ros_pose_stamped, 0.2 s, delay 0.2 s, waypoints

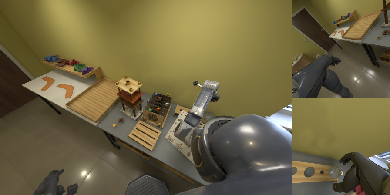R 349 -671 295, -11 -2 -99, 18 -98 0, 67, tips 15 5 124, 24 87 126, 6 88 125, -10 40 66, -22 39 60. L 297 294 255, 13 4 -99, -95 -28 -13, 96, tips 15 12 123, 21 -106 124, 4 -106 125, -13 -107 122, -28 -104 102. Base. Head -26 46. Camera 105 -37 860, 63 -30 -72, -44 -90 0
right_pose: {position: {x: 0.3493, y: -0.6711, z: 0.2949}, orientation: {x: 0.994, y: 0.090, z: -0.054, w: 0.005}}
right_gripper: {position: 0.0669}
right_thumb: {thumb_x: 0.0147, thumb_y: 0.0054, thumb_z: 0.1244}
right_index: {index_x: 0.0243, index_y: 0.0871, index_z: 0.1257}
right_middle: {middle_x: 0.0063, middle_y: 0.0876, middle_z: 0.1251}
right_ring: {ring_x: -0.0098, ring_y: 0.0403, ring_z: 0.0655}
right_little: {little_x: -0.0215, little_y: 0.0388, little_z: 0.0595}
left_pose: {position: {x: 0.2965, y: 0.2941, z: 0.2553}, orientation: {x: -0.800, y: 0.597, z: -0.040, w: 0.052}}
left_gripper: {position: 0.0960}
left_thumb: {thumb_x: 0.0151, thumb_y: 0.0121, thumb_z: 0.1231}
left_index: {index_x: 0.0211, index_y: -0.1057, index_z: 0.1242}
left_middle: {middle_x: 0.0040, middle_y: -0.1062, middle_z: 0.1253}
left_ring: {ring_x: -0.0125, ring_y: -0.1069, ring_z: 0.1216}
left_little: {little_x: -0.0281, little_y: -0.1044, little_z: 0.1022}
base: {forward: 0.0000, left: 0.0000, turn_left: 0.000}
head: {pan: -0.450, tilt: 0.798}

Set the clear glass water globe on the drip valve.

right_pose: {position: {x: 0.2960, y: -0.7403, z: 0.2449}, orientation: {x: 0.999, y: 0.013, z: -0.052, w: -0.002}}
right_gripper: {position: 0.0668}
right_thumb: {thumb_x: 0.0147, thumb_y: 0.0064, thumb_z: 0.1244}
right_index: {index_x: 0.0242, index_y: 0.0873, index_z: 0.1257}
right_middle: {middle_x: 0.0063, middle_y: 0.0880, middle_z: 0.1250}
right_ring: {ring_x: -0.0099, ring_y: 0.0412, ring_z: 0.0649}
right_little: {little_x: -0.0210, little_y: 0.0388, little_z: 0.0587}
left_pose: {position: {x: 0.2967, y: 0.2944, z: 0.2552}, orientation: {x: -0.800, y: 0.597, z: -0.040, w: 0.051}}
left_thumb: {thumb_x: 0.0150, thumb_y: 0.0120, thumb_z: 0.1231}
base: {forward: 0.0002, left: -0.0001, turn_left: 0.000}
